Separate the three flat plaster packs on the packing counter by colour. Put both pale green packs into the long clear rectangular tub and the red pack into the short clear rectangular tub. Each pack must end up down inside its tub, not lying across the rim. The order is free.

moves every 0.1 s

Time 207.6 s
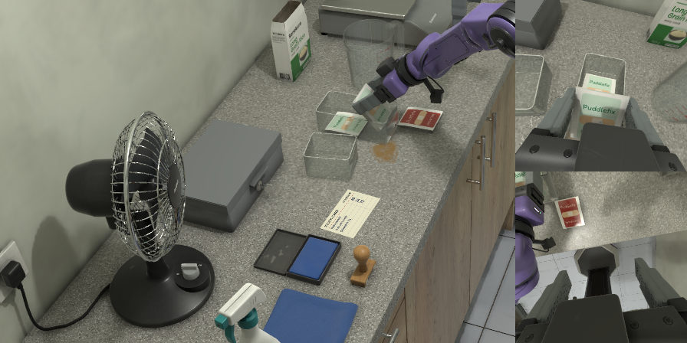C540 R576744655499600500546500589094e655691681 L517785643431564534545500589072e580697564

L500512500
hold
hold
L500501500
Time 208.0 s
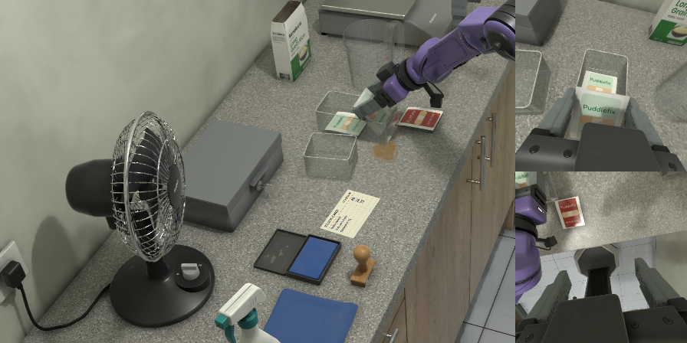C540 R576744655499600500546500589094e655691681 L517787643431564534545500589072e579698565

hold
hold
L500500499500500500518
hold
hold
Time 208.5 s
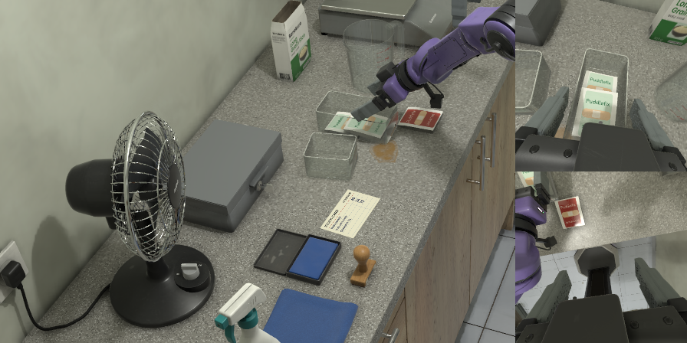C540 R576744655499600500546500589094e655691681 L517787643431564534545500589090e579698565

hold
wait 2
L503496499499500498500
L508492498498500495500
L514488496495500491500
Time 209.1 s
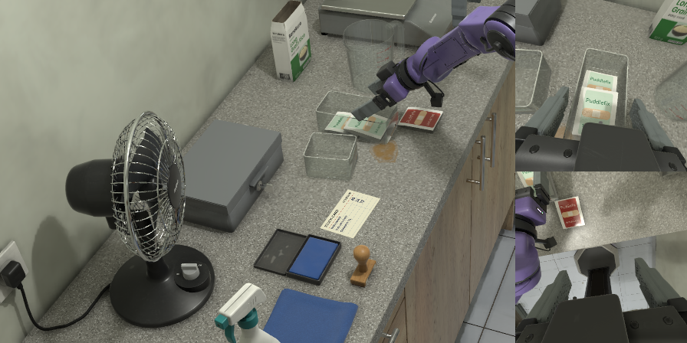C540 R575744655499600500546500589094e655691681 L517787643432565534545500589090e579698564

L518486494493500487500
L522487494491500484500
L524491495490500481500
L526496497489501479500
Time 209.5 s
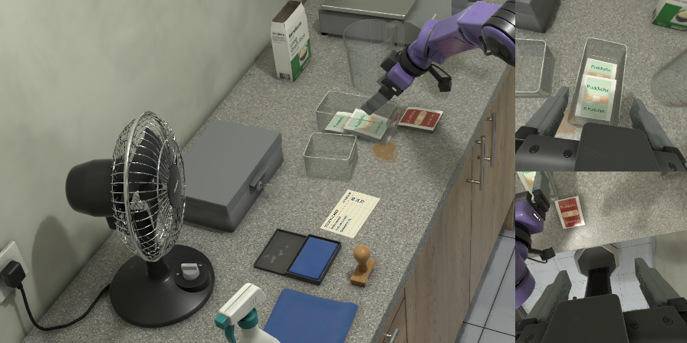C540 R576744655499600500546500589094e655691681 L523782641443577528544500590090e576696558

L526500498489501478500
L526503499489501477500
L526505500489500477500
L526507501489500477500
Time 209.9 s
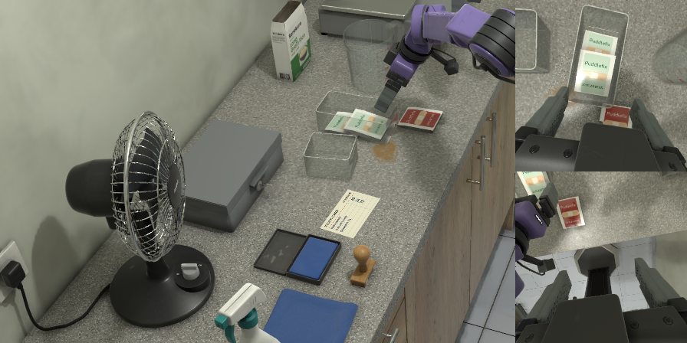C540 R576744655499600500546500589094e655691681 L532782641463591518545500589090e571700556

L526508501489501478500
L526512503489501478500e490528516
L525516506489501479500e492532521
L522523510491500482500
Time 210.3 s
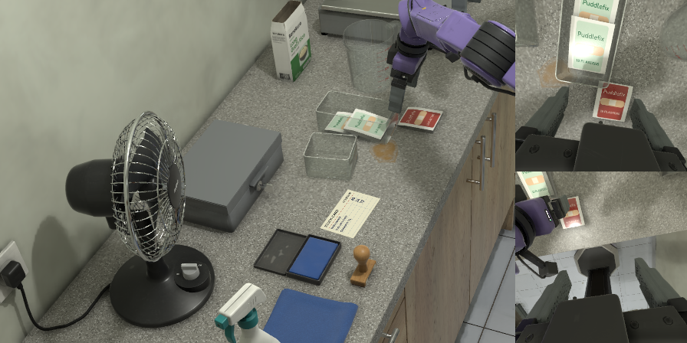C540 R576744655499600500546500589094e655691681 L538784641482598509545500589090e568708561

L517529514493500486500
L512535515495500490500
L507539514497500494500
L503537510
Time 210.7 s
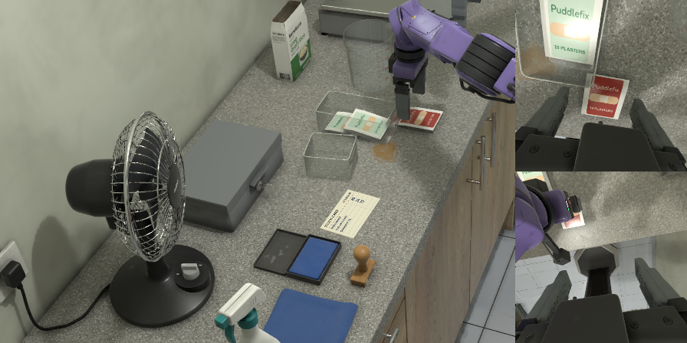C540 R576744655499600500546500589094e655691681 L544795646499600501545500589090e568719569

L500532507
L498525504
L497518503500500500500
L499512502
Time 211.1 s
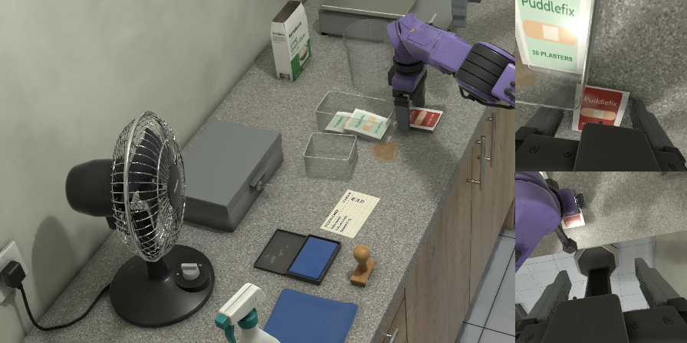C540 R575744655499600500546500589094e655691681 L544804648500600500545500589090e568725572

L499506501
hold
hold
hold
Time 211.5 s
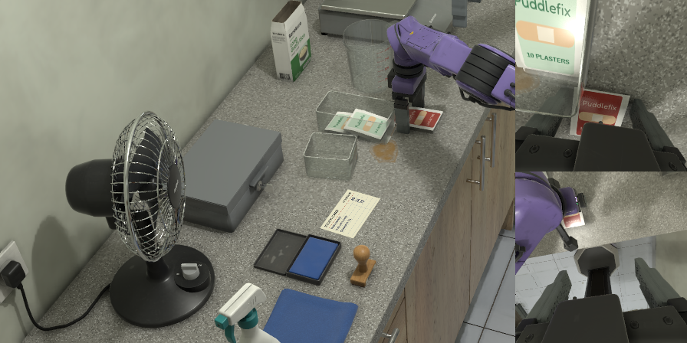C540 R576744655499600500546500589094e655691681 L543805648500600500545500589090e569726573

L500501500500500500496
hold
L500501500500500500496
hold
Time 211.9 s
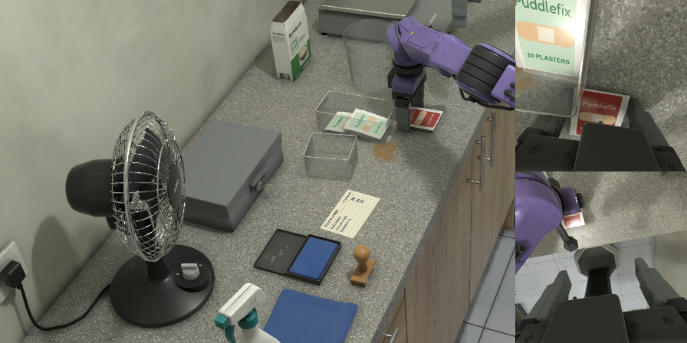C540 R576744655499600500546500589094e655691681 L543805648500600500545500589082e569726573

L500501500500500500496
hold
L500501499500500500496
hold
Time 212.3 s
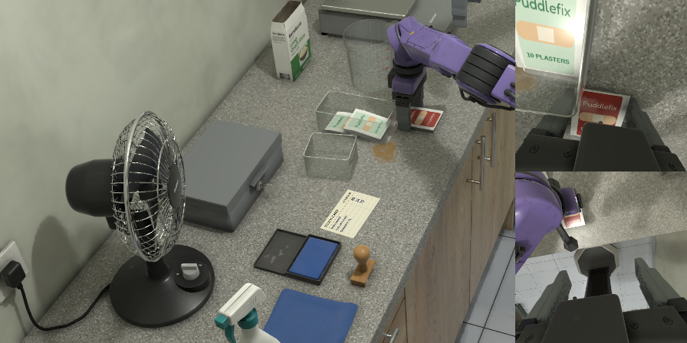C540 R576744655499600500546500589094e655691681 L543805648500600500545500589074e569726573

L500501500500500500496
hold
L500501500500500500496
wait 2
L501495499
L503488497
